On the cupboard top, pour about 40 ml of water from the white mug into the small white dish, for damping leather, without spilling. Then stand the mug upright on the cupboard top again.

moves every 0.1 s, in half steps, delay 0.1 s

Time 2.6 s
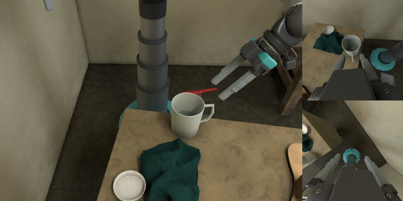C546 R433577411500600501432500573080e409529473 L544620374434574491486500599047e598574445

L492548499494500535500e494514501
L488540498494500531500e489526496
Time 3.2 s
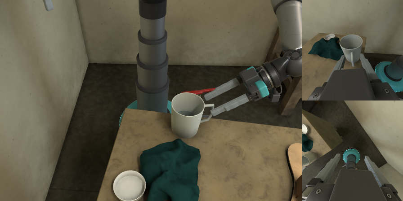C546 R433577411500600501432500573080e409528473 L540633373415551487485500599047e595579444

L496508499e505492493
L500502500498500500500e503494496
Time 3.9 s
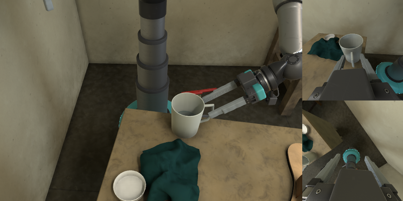C546 R433577411500600501432500573080e409528473 L539634373414550487485500599047e596577442

L496500497500502500460e504490489
L494500497500500500463e506486487
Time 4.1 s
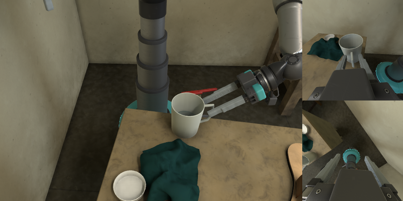C546 R433577411500600501432500573080e409528473 L539634372414550488486500599033e596577442

L498500498500500500500e505488493
hold
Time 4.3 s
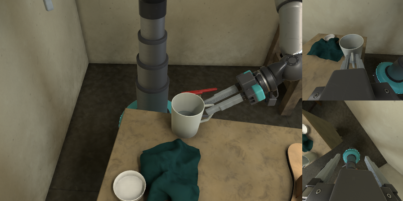C546 R433577411500600501432500573080e409528473 L538634372414550488486500599015e597576441

L500500500
hold
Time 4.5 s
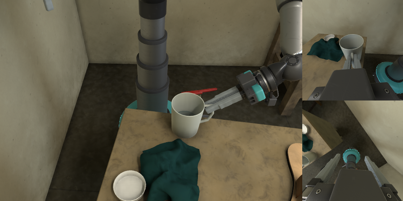C546 R433577411500600501432500573080e409528473 L538634372414550488486500599008e597575440

hold
L500474500
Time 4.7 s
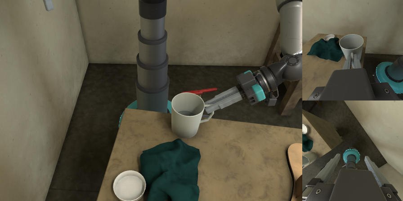C546 R433577411500600501432500573080e409528473 L538634372414550488486500599008e597575440

L498446500
L494420499504496501500
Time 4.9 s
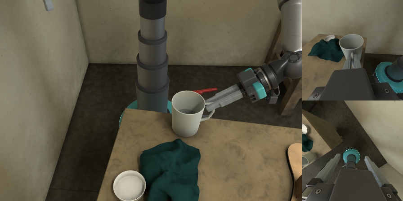C546 R433577411500600501432500573080e409528473 L538630372415550488486500599008e598574440

L489402496508492499500
L477402490514486499500
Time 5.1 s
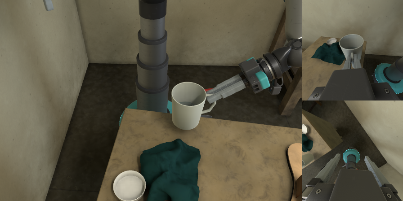C546 R433577411500600501432500573080e409528473 L538624372415551487485499599008e600569442

L464414483518478499500
L453440477522474502500
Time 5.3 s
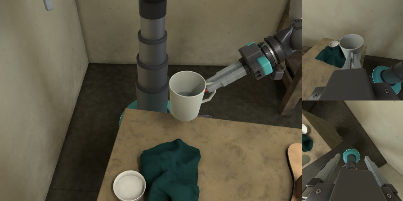C546 R433577411500600501432500573080e409528473 L535611371417553485477492597008e602562442

L444462472524472502500
L441480467524472502500
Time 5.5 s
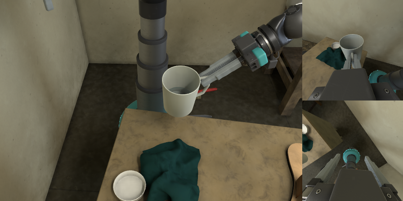C546 R433577411500600501432500573080e409528473 L529605368419555481468484593008e603556441

L439488465522470504500
L437490464521470506500e490454433
